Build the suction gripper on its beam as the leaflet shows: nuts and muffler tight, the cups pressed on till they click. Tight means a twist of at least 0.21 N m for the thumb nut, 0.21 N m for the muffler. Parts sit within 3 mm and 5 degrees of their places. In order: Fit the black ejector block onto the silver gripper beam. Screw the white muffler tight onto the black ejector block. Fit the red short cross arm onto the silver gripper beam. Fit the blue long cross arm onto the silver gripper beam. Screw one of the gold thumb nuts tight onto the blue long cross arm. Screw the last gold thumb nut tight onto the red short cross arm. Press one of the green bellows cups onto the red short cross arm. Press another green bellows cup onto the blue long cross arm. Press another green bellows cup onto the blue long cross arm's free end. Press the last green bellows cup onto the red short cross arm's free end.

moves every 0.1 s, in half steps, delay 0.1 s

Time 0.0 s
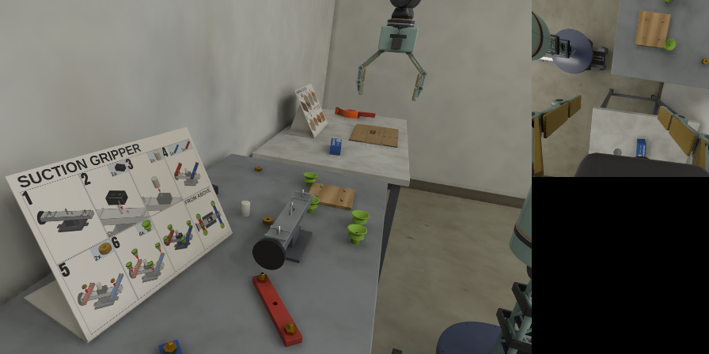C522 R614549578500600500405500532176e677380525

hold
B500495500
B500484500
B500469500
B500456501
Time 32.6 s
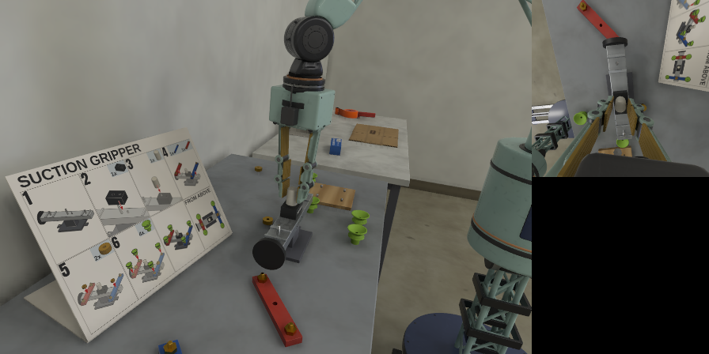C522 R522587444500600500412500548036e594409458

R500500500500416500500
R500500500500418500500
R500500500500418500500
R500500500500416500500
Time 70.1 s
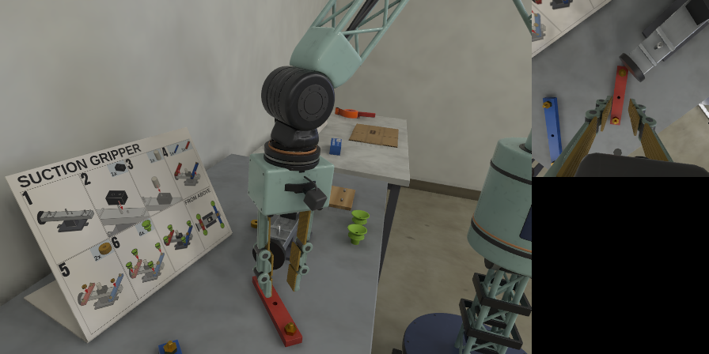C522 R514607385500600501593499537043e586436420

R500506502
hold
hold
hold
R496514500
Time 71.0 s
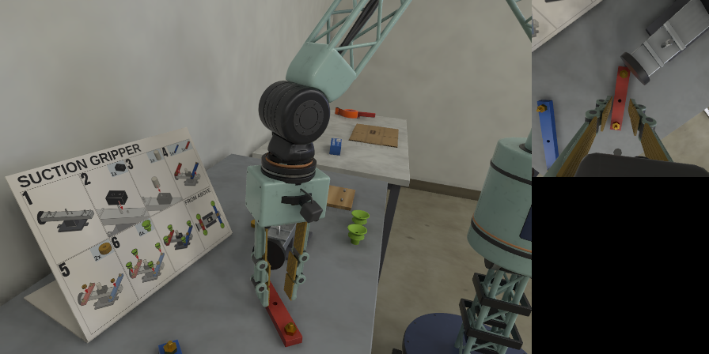C522 R513613385500600501593500537043e583440420

R500522498498500500477
R500510500
hold
hold
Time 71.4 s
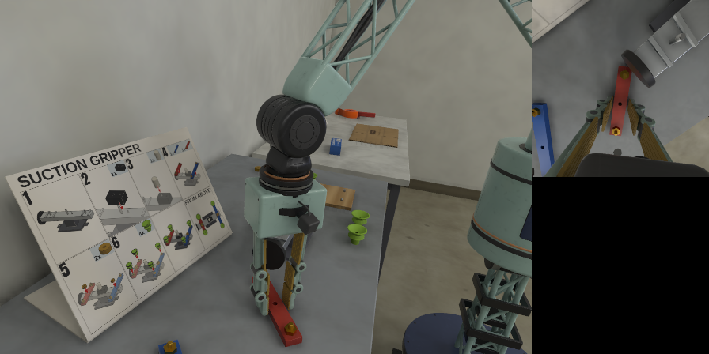C522 R513618385501600500593500537034e581444419

hold
hold
hold
R494490481
R488474464
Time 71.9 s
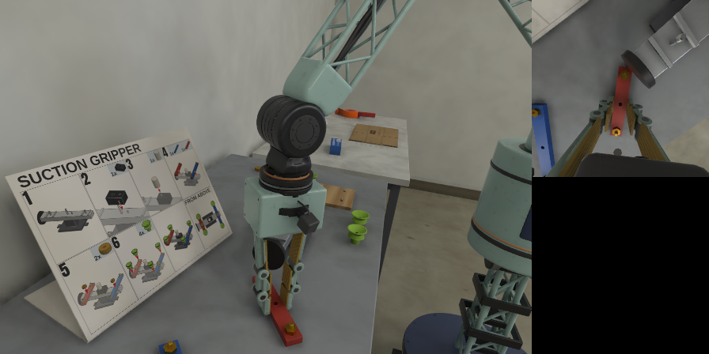C522 R513618385500600500593500537031e581444420

R488446464502500500500
R491422477
R497408492498496502500
R501408506498490500500
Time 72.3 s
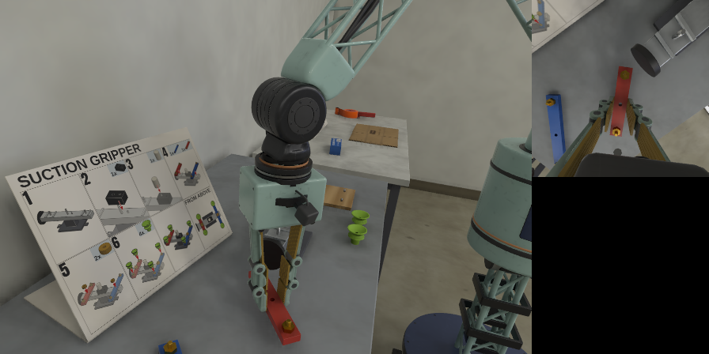C522 R510608379500600500593500537031e584440417

R503420525500478498500
R503436543500464498500
R504456567500454498500
R506470587500448498500
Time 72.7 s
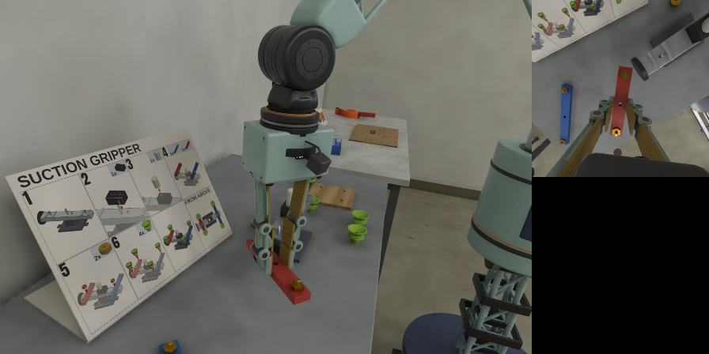C522 R511591383499600499586501552031e590427423

R508484602500442498500
R511494610502438498500
R509496608504442498500
R509498596504450498500
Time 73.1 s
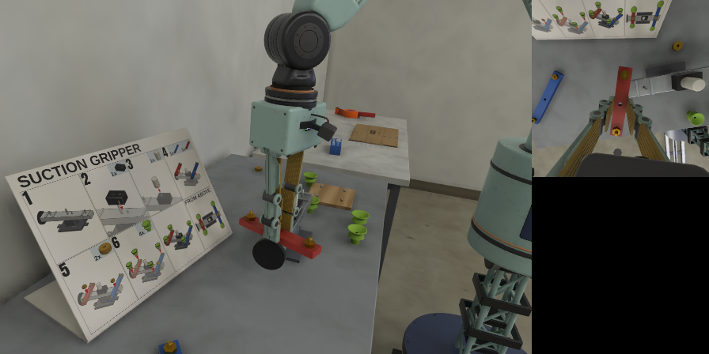C522 R513587404499600498556502583031e591419436

R504502567504468498500
R503506541504486498500
R502510516
R500508504502498500500
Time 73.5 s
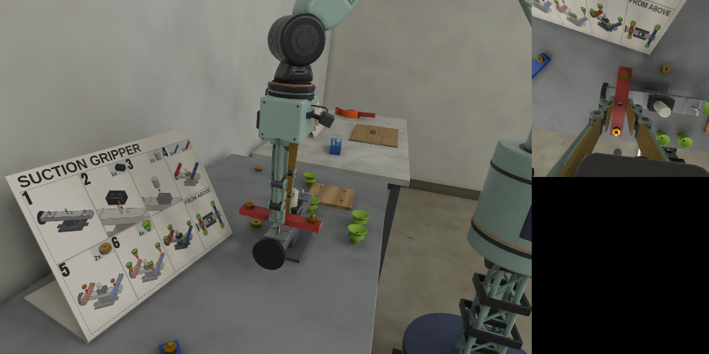C522 R514588420500600499533501594031e591416445

hold
R500500498
hold
hold
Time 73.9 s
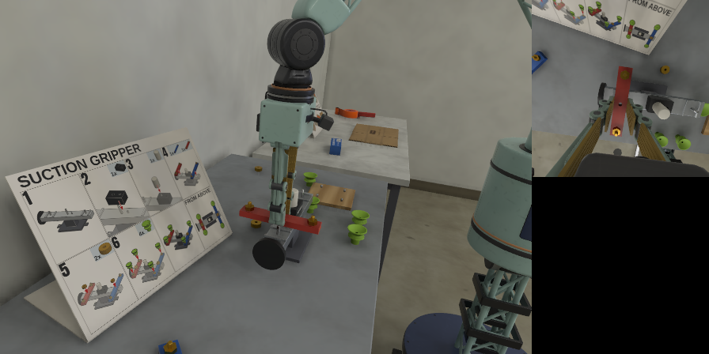C522 R514589420500600500532500595031e590417445

hold
hold
R500502500500502500500
R498504500
R498508500
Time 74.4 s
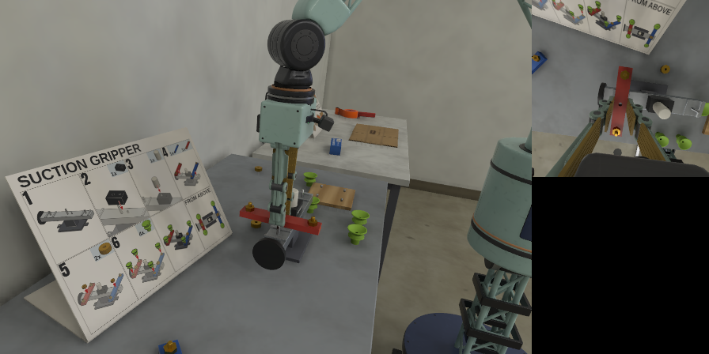C522 R514589420500600500533500594031e590417445

R500508500
R500510500
R500508500
R500510500
